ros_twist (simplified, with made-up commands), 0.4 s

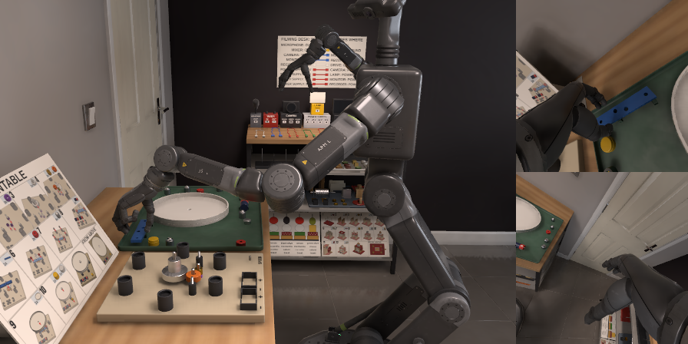R 306 -330 353, 0 0 -100, 100 0 0, 96, tips 15 -12 123, 21 106 124, 4 106 125, -13 107 122, -28 104 102. L 616 382 42, 0 0 -100, -96 -29 0, 39, tips 15 -20 125, 24 -74 126, 7 -74 125, -10 -40 66, -21 -39 59. Base. Camera 40 1368 524, 23 -93 -28, -97 -24 1

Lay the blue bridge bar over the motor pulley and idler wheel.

right_twist: {linear: {x: 0.000, y: -0.001, z: 0.000}, angular: {x: 0.00, y: 0.00, z: 0.00}}
right_gripper: {position: 0.096}
right_thumb: {thumb_x: 0.000, thumb_y: 0.000, thumb_z: 0.000}
right_index: {index_x: 0.000, index_y: 0.000, index_z: 0.000}
right_middle: {middle_x: 0.000, middle_y: 0.000, middle_z: 0.000}
right_ring: {ring_x: 0.000, ring_y: 0.000, ring_z: 0.000}
right_little: {little_x: 0.000, little_y: 0.000, little_z: 0.000}
left_twist: {linear: {x: 0.002, y: 0.000, z: -0.031}, angular: {x: -0.01, y: 0.00, z: 0.01}}
left_gripper: {position: 0.039}
left_thumb: {thumb_x: 0.000, thumb_y: 0.000, thumb_z: 0.000}
left_index: {index_x: 0.000, index_y: 0.000, index_z: 0.000}
left_middle: {middle_x: 0.000, middle_y: 0.000, middle_z: 0.000}
left_ring: {ring_x: 0.000, ring_y: 0.000, ring_z: 0.000}
left_little: {little_x: 0.000, little_y: 0.000, little_z: 0.000}
cmd_vel: {linear: {x: 0.000, y: 0.000}, angular: {z: 0.000}}
